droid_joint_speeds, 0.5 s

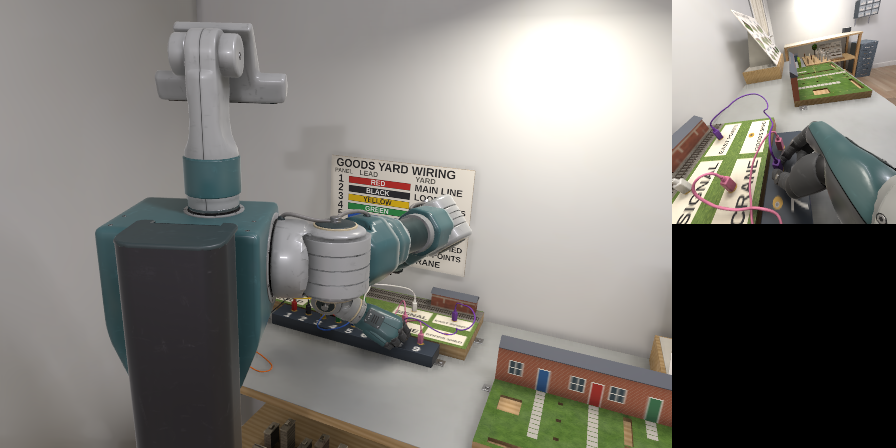R joints 86 36 -129 99 -124 103 39, 506 -314 47, 56 -46 -69, -63 -78 1, 1, tips 17 35 124, 16 56 125, 7 45 62, -10 43 56, -22 42 51. Torso joints 728. Camera -616 -199 675, 95 4 -30, 5 -100 2

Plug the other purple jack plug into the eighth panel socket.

[0.01, 0.01, 0.00, 0.03, 0.00, 0.01, 0.02, 0.92, -0.001, -0.026, 0.004, -0.004, 0.027, 0.005, 0.000, -0.001, 0.004, 0.000, -0.001, 0.004, 0.000, 0.000, 0.000, 0.001]
